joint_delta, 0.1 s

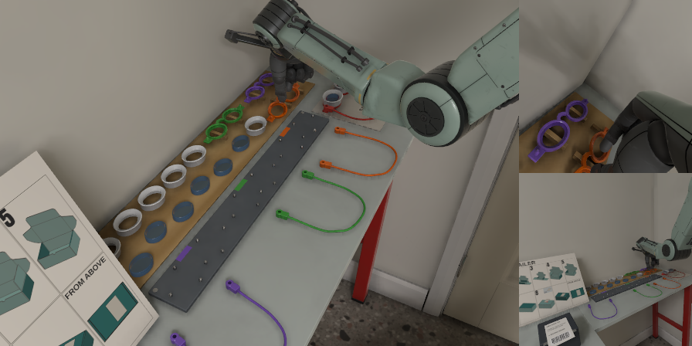R joints 20 25 71 -35 -78 68, 638 -319 797, 5 -4 -100, 8 -100 5, 9, tips 19 36 149, 21 76 150, 8 52 89, -14 49 79. Torso joints 655. Base. Camera 218 587 1428, 36 -66 -66, -88 -47 0

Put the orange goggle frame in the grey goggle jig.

R514470542522552419503t500498500i500502500m500500500r500500500 B500500500
